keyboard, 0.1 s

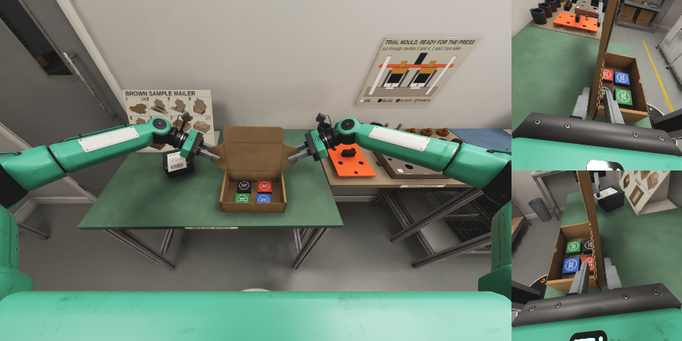R 134 447 478, -86 51 -2, -2 1 100, 26. L -149 449 483, 86 51 -2, -2 -1 -100, 25. Base. Head 0 48. Camera 614, 0 75 67, 100 0 0

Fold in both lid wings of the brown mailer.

R> x2 L> x2
